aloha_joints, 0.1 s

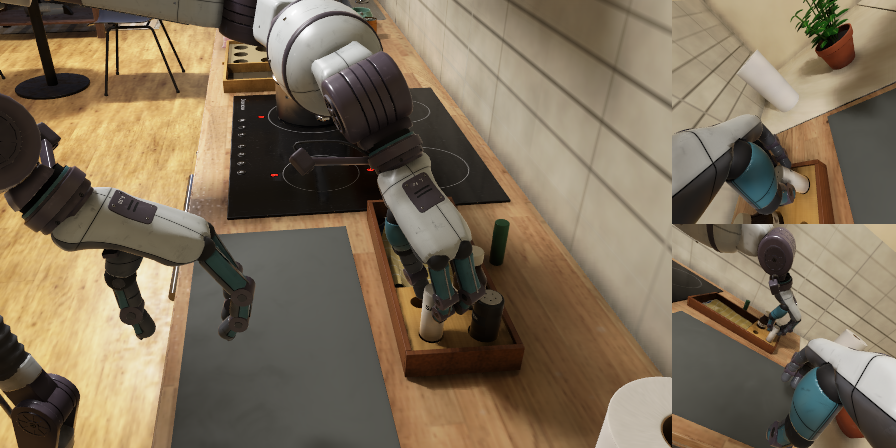R joints 50 54 -38 135 39 -82 45, 573 -170 1053, 9 3 -100, 96 26 10, 68, tips 21 13 154, 30 102 155, 6 102 154. L joints 90 29 -82 88 55 -56 16, 821 -18 1005, 16 13 -98, -71 71 -2, 20, tips 21 -34 153, 30 -76 154, 6 -73 155. Torso joints 529. Base. Camera 840 -619 1483, -19 82 -53, 97 23 0
[1.572, 0.498, -1.428, 1.538, 0.962, -0.977, 0.284, 0.17, 0.021, -0.034, 0.153, 0.030, -0.076, 0.154, 0.006, -0.073, 0.155, 0.879, 0.934, -0.672, 2.357, 0.689, -1.424, 0.782, 0.57, 0.021, 0.013, 0.154, 0.030, 0.102, 0.155, 0.006, 0.102, 0.154, 0.529, 0.000, 0.000, 0.000]

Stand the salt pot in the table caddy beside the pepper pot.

[1.569, 0.498, -1.428, 1.538, 0.958, -0.974, 0.285, 0.04, 0.022, -0.048, 0.150, 0.029, -0.068, 0.151, 0.007, -0.067, 0.152, 0.879, 0.934, -0.672, 2.357, 0.689, -1.424, 0.782, 0.58, 0.021, 0.014, 0.153, 0.030, 0.102, 0.155, 0.006, 0.102, 0.154, 0.529, 0.000, 0.000, 0.000]
